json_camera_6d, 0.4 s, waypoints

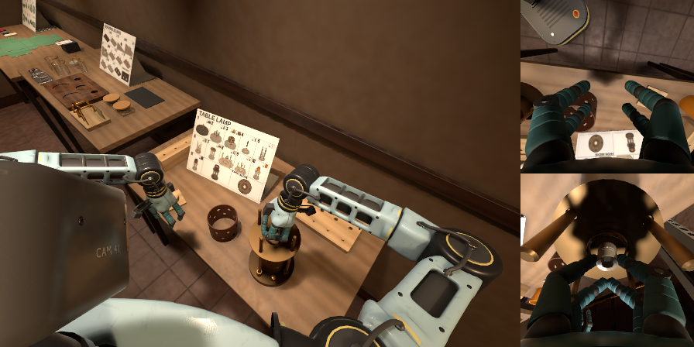R 29 169 700, -30 68 66, 14 72 -68, 20, tips 18 -18 131, 19 18 131, -19 6 127, -19 -6 127. L -297 140 772, -4 68 73, -83 -43 36, 45, tips 19 31 131, 19 -30 131, -19 -31 131, -19 31 131. Base. Camera 857, 2 -69 -72
{"right": {"position": [0.029, 0.169, 0.700], "rotation": [0.943, 0.116, 0.313, 0.137, 0.722, -0.678], "gripper": 0.020, "thumb": [0.018, -0.018, 0.131], "index": [0.019, 0.018, 0.131], "middle": [-0.019, 0.006, 0.127], "ring": [-0.019, -0.006, 0.127]}, "left": {"position": [-0.297, 0.140, 0.772], "rotation": [-0.559, 0.593, -0.579, -0.828, -0.434, 0.356], "gripper": 0.045, "thumb": [0.019, 0.031, 0.131], "index": [0.019, -0.030, 0.131], "middle": [-0.019, -0.031, 0.131], "ring": [-0.019, 0.031, 0.131]}, "base": [0.000, 0.000, 0.000]}

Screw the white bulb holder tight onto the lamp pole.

{"right": {"position": [0.035, 0.157, 0.711], "rotation": [0.560, 0.770, -0.308, -0.806, 0.418, -0.419], "gripper": 0.006, "thumb": [0.019, -0.005, 0.126], "index": [0.019, -0.001, 0.123], "middle": [-0.019, -0.003, 0.123], "ring": [-0.019, 0.002, 0.123]}, "left": {"position": [-0.296, 0.139, 0.772], "rotation": [-0.558, 0.591, -0.583, -0.829, -0.426, 0.362], "gripper": 0.046, "thumb": [0.019, 0.030, 0.131], "index": [0.019, -0.030, 0.131], "middle": [-0.019, -0.030, 0.131], "ring": [-0.019, 0.031, 0.131]}, "base": [0.000, 0.000, 0.000]}
